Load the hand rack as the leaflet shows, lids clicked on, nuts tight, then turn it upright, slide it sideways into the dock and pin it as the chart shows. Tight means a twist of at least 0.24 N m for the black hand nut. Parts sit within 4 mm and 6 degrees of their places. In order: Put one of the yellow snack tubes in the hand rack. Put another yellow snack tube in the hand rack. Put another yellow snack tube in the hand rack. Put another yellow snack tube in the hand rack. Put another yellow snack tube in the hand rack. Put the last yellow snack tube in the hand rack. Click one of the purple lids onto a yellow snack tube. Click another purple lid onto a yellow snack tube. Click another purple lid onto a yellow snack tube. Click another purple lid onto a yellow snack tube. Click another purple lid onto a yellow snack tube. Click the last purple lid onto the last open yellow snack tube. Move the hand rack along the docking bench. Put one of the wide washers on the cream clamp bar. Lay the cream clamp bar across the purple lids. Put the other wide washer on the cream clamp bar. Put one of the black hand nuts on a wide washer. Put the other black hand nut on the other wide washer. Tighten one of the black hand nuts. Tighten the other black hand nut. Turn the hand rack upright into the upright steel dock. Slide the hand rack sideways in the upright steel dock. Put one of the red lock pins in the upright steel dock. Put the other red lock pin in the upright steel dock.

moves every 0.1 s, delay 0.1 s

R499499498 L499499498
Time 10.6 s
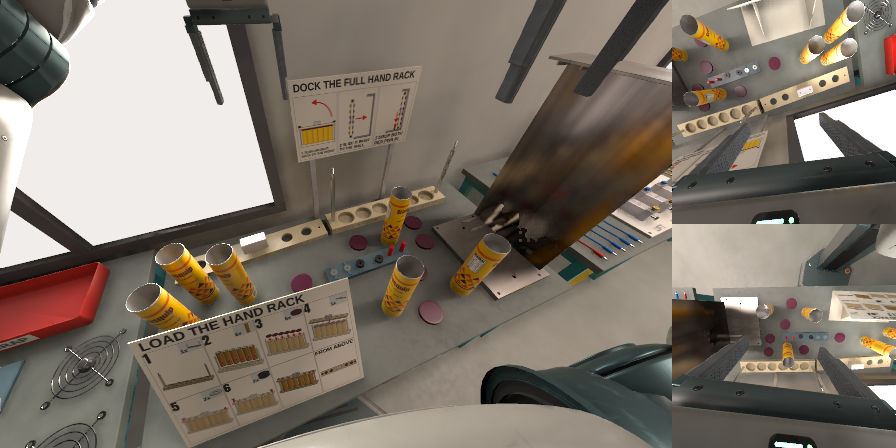C547 R577529343500600500402500480128e630481279 L453544387500600500402500480128e414506317

hold
R500499498
R502499497500501500500
R504499497501502501500
R506499495501504501500
R508500495501505501500
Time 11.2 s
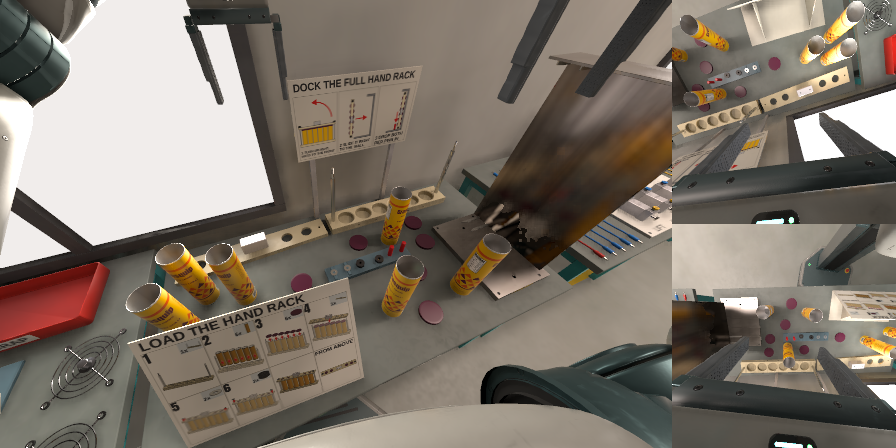C547 R578529343499600500402499481128e631482278 L453544387500600500402500480128e414506317

R510500494501505501500e506503492
R512501493500506502500e507504490
R514501492501507503500e510506488
R515502491501508503500e512509488
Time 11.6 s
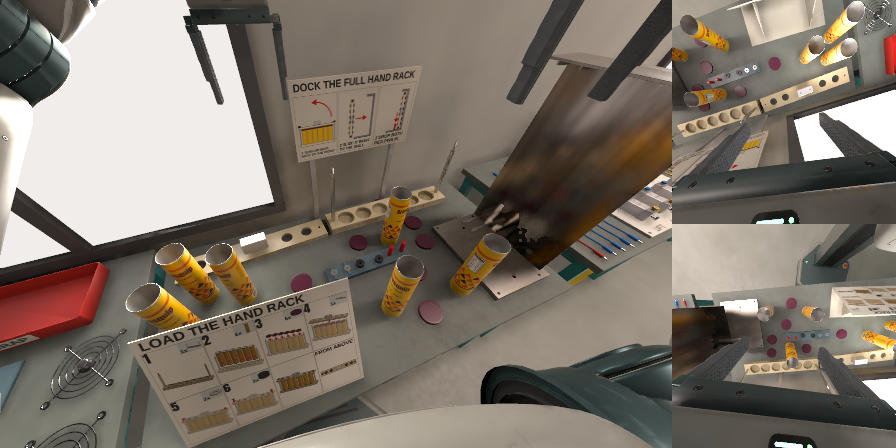C547 R581529341497600501401498488128e633483275 L453544387500600500402500480128e414506317

R517503490501509503500e514511487
R518505489500509503500e514512487
R518506489500510504500e515514486
R518507488500511505500e516516485
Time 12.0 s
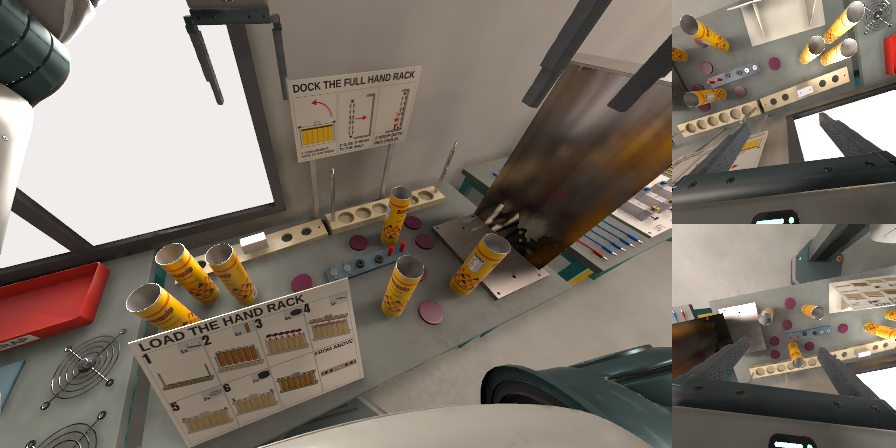C547 R587531338494600502400494498128e638487270 L453544387500600500402500480128e414506317

R518508488500511505500e517519484
R518510487500511506500e517521484
R517512487499511506500e518523485
R516514487499511506500e518525486
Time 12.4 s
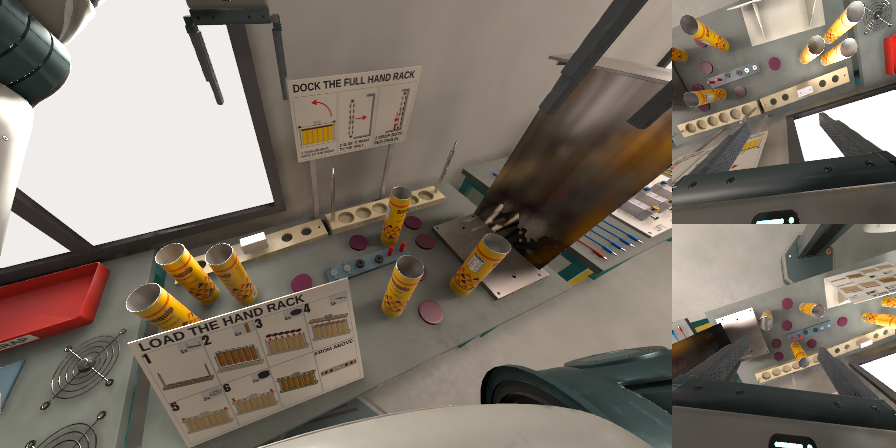C547 R594534335487599504401487510128e644493264 L453544387500600500402500480128e414506317

R514516487499512507500e518527487
R512518488498511507500e518530488
R509519488498511508500e517531490
R507520489497510508500e516533493
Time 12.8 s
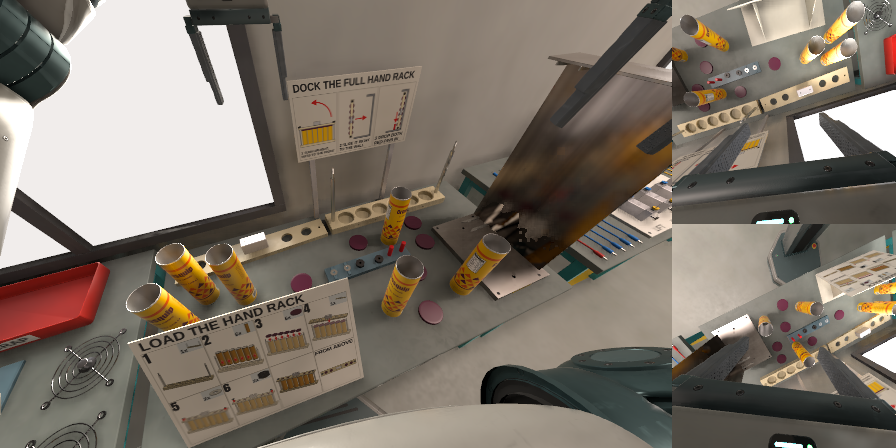C547 R598540331480598505405479523128e650503259 L453544387500600500402500480128e414507317

R504521490497510509500e515535495
R501523491497509509500
R497523493496508509500
R493523494496507508500e511536505
